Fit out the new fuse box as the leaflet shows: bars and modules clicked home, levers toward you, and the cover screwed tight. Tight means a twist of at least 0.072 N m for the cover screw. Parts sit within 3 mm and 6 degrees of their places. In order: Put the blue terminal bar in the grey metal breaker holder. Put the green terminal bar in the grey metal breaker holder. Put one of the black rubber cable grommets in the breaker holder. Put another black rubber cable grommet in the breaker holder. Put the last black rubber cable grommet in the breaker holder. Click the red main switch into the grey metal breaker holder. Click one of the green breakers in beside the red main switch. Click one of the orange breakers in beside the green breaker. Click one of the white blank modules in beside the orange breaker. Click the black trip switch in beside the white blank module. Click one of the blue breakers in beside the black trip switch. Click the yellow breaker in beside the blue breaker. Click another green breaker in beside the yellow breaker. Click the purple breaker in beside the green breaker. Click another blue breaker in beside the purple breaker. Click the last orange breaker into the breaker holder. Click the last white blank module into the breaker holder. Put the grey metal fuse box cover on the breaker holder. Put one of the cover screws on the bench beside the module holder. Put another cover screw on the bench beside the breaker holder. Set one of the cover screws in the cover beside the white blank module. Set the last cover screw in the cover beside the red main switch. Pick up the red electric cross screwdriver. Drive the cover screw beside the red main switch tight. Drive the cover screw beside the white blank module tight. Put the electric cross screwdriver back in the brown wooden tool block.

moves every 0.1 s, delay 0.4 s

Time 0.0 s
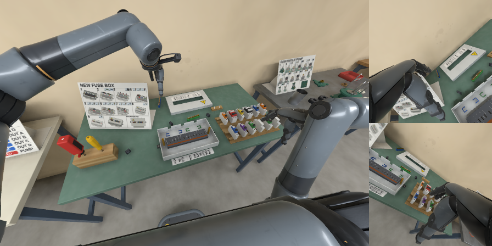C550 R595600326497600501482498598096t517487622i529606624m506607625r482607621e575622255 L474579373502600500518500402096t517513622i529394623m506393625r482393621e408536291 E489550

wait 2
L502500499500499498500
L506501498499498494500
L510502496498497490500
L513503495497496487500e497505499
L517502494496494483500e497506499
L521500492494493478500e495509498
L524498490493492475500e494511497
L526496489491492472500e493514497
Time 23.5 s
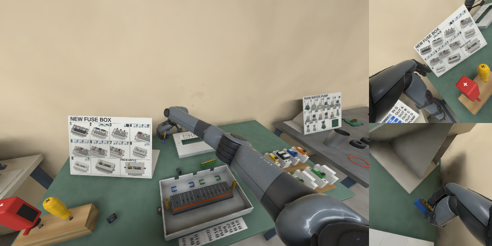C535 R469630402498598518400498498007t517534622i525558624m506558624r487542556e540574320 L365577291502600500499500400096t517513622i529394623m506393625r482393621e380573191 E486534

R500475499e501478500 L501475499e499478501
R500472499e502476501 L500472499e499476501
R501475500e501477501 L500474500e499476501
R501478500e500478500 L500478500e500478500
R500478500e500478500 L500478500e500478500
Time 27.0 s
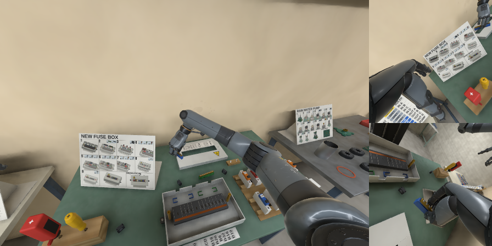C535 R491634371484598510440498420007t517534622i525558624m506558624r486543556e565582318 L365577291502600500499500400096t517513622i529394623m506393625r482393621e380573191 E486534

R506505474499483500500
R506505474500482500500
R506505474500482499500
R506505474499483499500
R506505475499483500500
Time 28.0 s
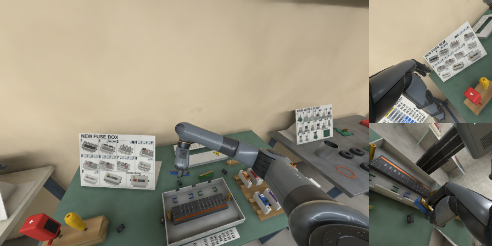C535 R497640343481598498501498400007t517534622i525558624m506558624r486543556e572587314 L365577291502600500499500400096t517513622i529394623m506393625r482393621e381573191 E486534

R504518484499494500500
R503522488
R502524490
R501522491500500500500
R500517493
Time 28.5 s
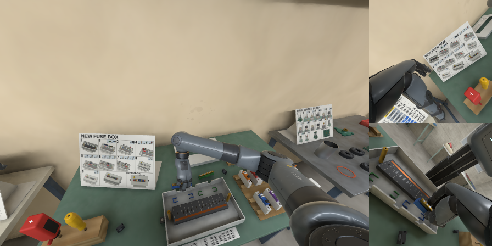C534 R499646331483598494524498403007t518534622i525558624m506557624r486543556e574588312 L365577291502600500499500400096t517513622i529394623m506393625r482393621e381573191 E486534

R500511495
hold
hold
hold
hold
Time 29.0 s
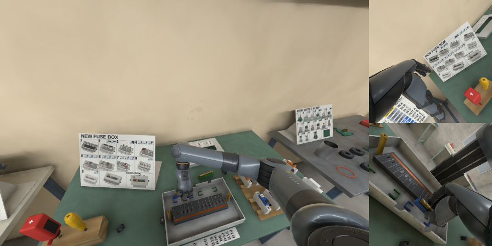C535 R499656326483598493525498403007t518534622i525558624m506557624r486543556e574593310 L365577291502600500499500400096t517513622i529394623m506393625r482393621e381573191 E486534

R500502501
R500506501t504533484i498479490
R501510501
R501511501500499500500
R501510502
R501507501
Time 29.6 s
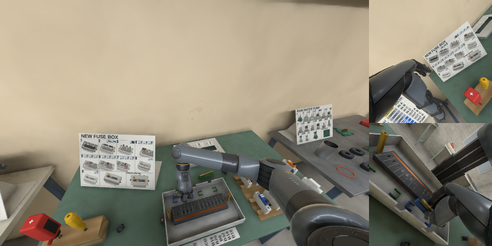C535 R499658327483598494524498403007t517534622i525558624m506557624r486543556e574593310 L365577291502600500499500400096t517513622i529394623m506393625r482393621e380573191 E486534

R500503500501500500500
R500501501
hold
hold
hold
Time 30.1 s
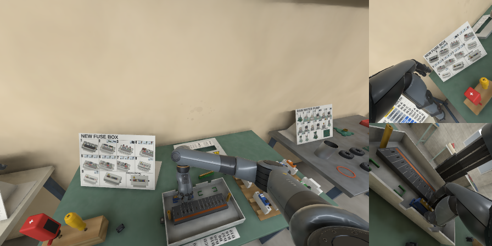C534 R500662327483598494525498403007t517534622i524558624m506558624r486543556e573595309 L365577291502600500499500400096t517513622i529394623m506393625r482393621e380573191 E486534

R500501501500499499500
R500501502501498499500
R500502502
R500503502500499500500
R500504502
R500506502
R500506503
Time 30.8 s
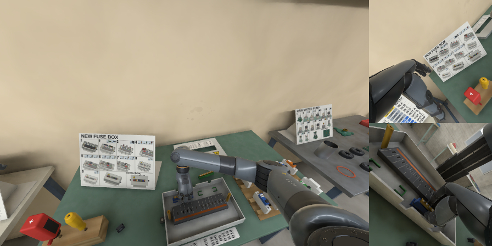C534 R500662327484599495527500404007t517534622i524558624m506558624r486543556e572595310 L365577291502600500499500400096t517513622i529394623m506393625r482393621e380573192 E486534

R500507503
R500507503
hold
hold
R499504503
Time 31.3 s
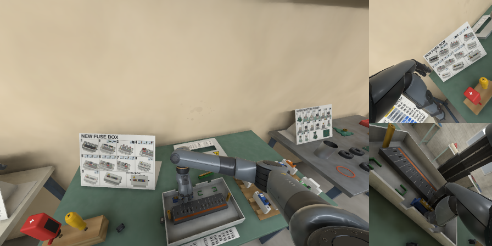C534 R500663328483598496528500404007t517534622i525558624m506558624r486543556e572595310 L365576291502600500499500400096t517513622i529394623m506393625r482393621e380573192 E486534

R500502503
R500501503
R500499502
hold
hold
hold
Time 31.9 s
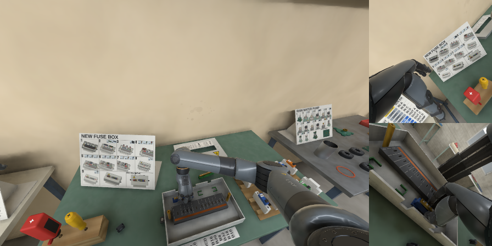C534 R500664327483599496528501404007t516534622i524558624m506558624r486543556e572595310 L365577291502600500499500400096t517513622i529394623m506393625r482393621e380573192 E486534

Rt503517494i499489496m500491496
Rt500501500i500499500m500499500
Rt500499500i500501500m500501500
Rt500499500i500502500m500501500
Rt500498499i500502499m500502499
Rt500496499i500502499m500502499
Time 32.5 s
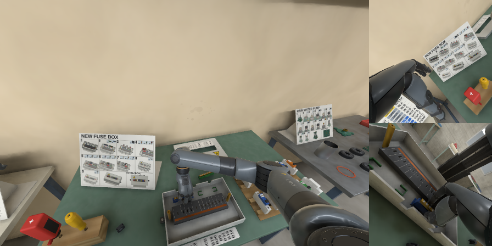C534 R500663327483598495528500404009t517533623i525559625m506558624r486543556e572595309 L365577291502600500499500400096t517513622i529394623m506393625r482393621e380573192 E486534

Rt500494500i500502500m500502499
Rt500492500i500502500
Rt500491501
Rt500490501
Rt500491503m500501500r500497510
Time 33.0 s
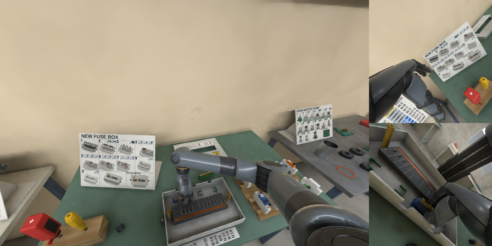C534 R500663327483598495527500404012t517535621i525563624m506563624r486543556e573595310 L365577291502600500499500400096t517513622i529394623m506393625r482393621e380573192 E486534

R499501504t500499502i500498500m500498500
Rt500500501i500497499m500498499r500499505
R499501504500500499500t501501500r500501499
R499500502500500498500t501503499i500495499m500496499r500500497
R498499502500500496500r500500497
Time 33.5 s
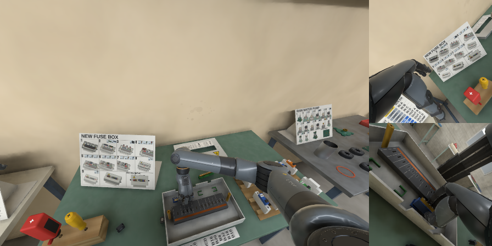C534 R500663327483598495527500404013t517534622i525564624m506564624r487540564e573595310 L365576291502600500499500400096t517513622i529394623m506393625r482393621e380573192 E486534

R497498502500500495500t500500501i500496500m500497500r500500497
R497497502500501495500t500499501i500497500m500498500
R497497502501501495500t499498501i500498500m500499500r500501499
R497498501501501495500t499498500r500501501
R497498501500500496500t499497500i500499499r500500502
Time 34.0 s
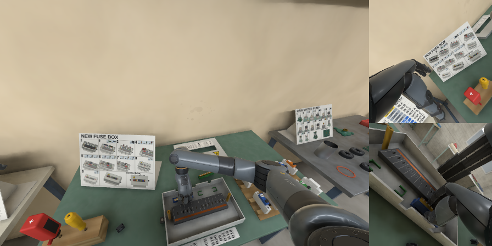C534 R500663327488599496527499404011t517535622i525563625m506562624r487541561e571595310 L365577291502600500499500400096t517513622i529394623m506393625r482393621e380573192 E486534

R498499501500500497500m500501500
Rr500499502
Rt499497500r500500502
Rr500500502
Rt499496501
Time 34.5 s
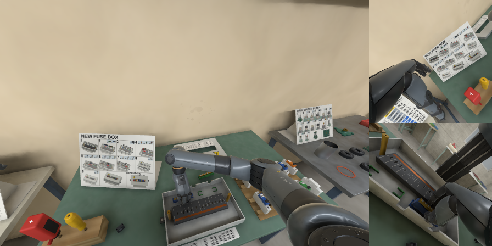C534 R499662327496600497526498403012t517534623i525563625m506562624r487541562e568594311 L365577291502600500499500400096t517513622i529394623m506393625r482393621e380573192 E486534

Rt499500500i500498500m500498500
Rt500505499i500495499m500495499r500500499
Rt501511496i499492498m500493497r500500497
Rt501511496
Rt501512496i499492498m500492497r500500497
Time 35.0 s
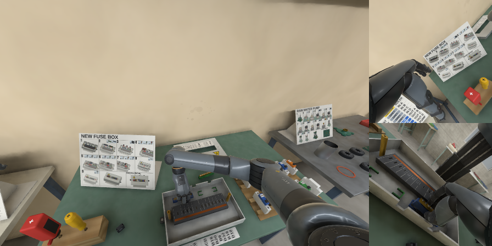C534 R499662327496600497526499403012t517534623i525563624m506563624r487541564e568594311 L365577291502600500499500400096t517513622i529394623m506393625r482393621e380573192 E486534

Rm500493498r500500497
hold
Rr500501497
hold
hold
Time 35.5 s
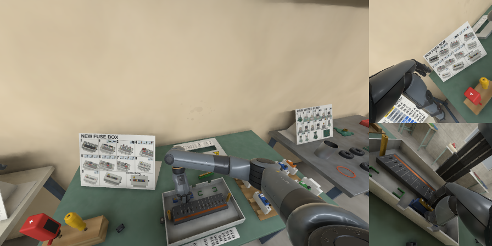C534 R499662327496600497526498403009t517536622i525561625m506561624r487541560e567594311 L365577291502600500499500400096t517513622i529394623m506393625r482393621e380573191 E486534

R499500501500499501500r500501499
R499501501499499502500
R500501501499499503500
R500502501499499504500
R500502501499499504500
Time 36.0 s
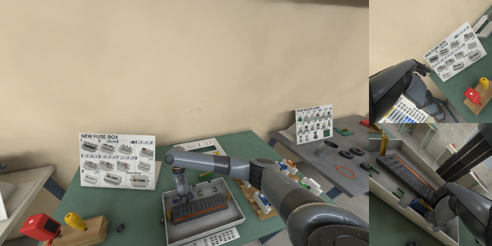C534 R499662327496600497527498404009t517536622i525561625m506561624r487542557e567594311 L365577291502600500499500400096t517513622i529394623m506393625r482393621e380573191 E486534

R501502502499500503500
R501503502499500503500
R501504502499500503500
hold
R500504502
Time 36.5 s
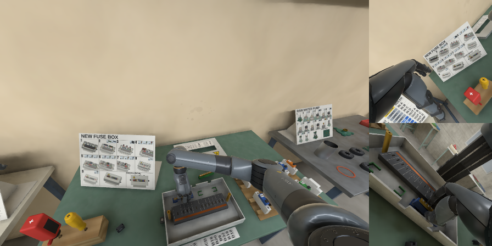C534 R499662327490599495528498404009t517536622i525561625m506561624r486543557e569594311 L365577291502600500499500400096t517513622i529394623m506393625r482393621e380573192 E486534

R500504502
hold
hold
R499502502
R499501502
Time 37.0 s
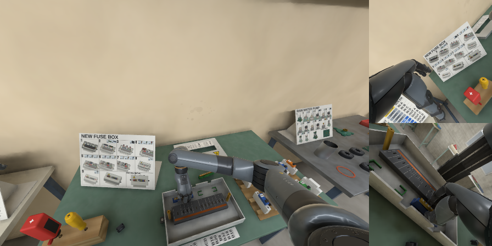C534 R499663328487599495528499404009t517536622i525561625m506561624r486543557e570595310 L365577291502600500499500400096t517513622i529394623m506393625r482393621e380573192 E486534

R499500502
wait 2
Rt500499500i500503500m500503500
Rt499500500
Rt499500500i500503500m500503500
Rt500499500i500503500m500503499
Rt500499500i500503500m500503499
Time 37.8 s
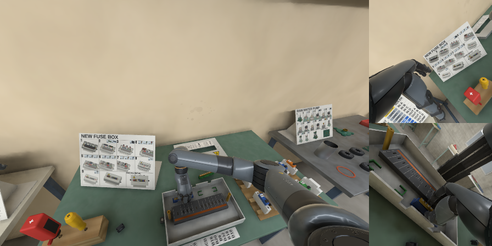C534 R499663327487599495528499404009t517536622i525562625m506562624r486543557e570595310 L365577291502600500499500400096t517513622i529394623m506393625r482393621e380573192 E486534

Rm500504500
Rm500502501
Ri500499500
hold
Rt500498500m500499500
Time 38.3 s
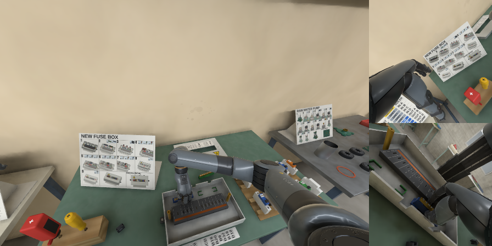C534 R499663327487599495528499404013t517538622i525568625m506567624r486543557e570595310 L365577291502600500499500400096t517513622i529394623m506393625r482393621e380573192 E486534

Rt500499500
Ri500499500
Ri500498500
R499500501500500498500t500499500
R498499501501501496500i500497499
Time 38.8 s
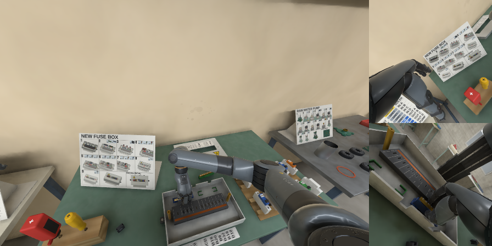C534 R499663327487599495528499404012t517539621i525567625m506567625r486543557e570595310 L365577291502600500499500400096t517513622i529394623m506393625r482393621e380573192 E486534

R497497501501501495500i500498499
R497497500501501495500
R498497500501502495500
R498497500501502495500
Ri500501500
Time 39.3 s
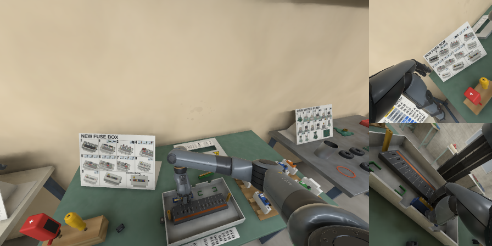C534 R499662327491600496527499404012t517539621i525567625m506567625r486543557e569594311 L365577291502600500499500400096t517513622i529394623m506393625r482393621e380573191 E486534

R500500500i500501500
hold
hold
hold
R500501499t500493502i500497500m500497500r500498510
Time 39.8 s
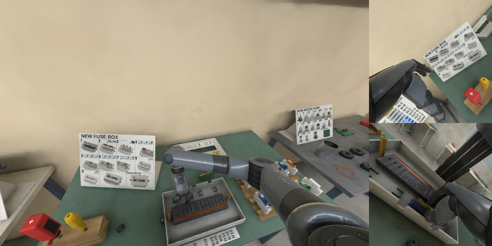C535 R498661327498600498525498403012t517538621i525567625m506567625r486543557e567594311 L365577291502600500499500400096t517513622i529394623m506393625r482393621e381573191 E486534

Ri500495500m500495500
Rm500495500
Ri500495500m500495500r500500503
Ri500495500m500495500
Ri500495500m500495500
Ri499495500m500495500
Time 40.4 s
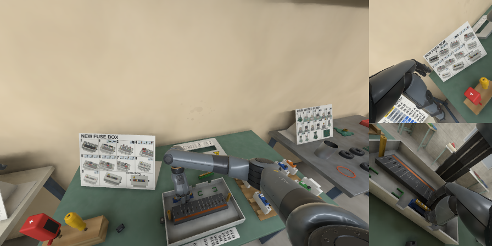C534 R498661327497600498525498403012t517535623i525563625m506564625r487540565e567594312 L365577291502600500499500400096t517513622i529394623m506393625r482393621e380573192 E486534

Ri500500499m500495500
Rt500505499i500496499m500497499
Rr500500498
Rt500506498m500498498
Rt500505499i500496499m500497498r500500498
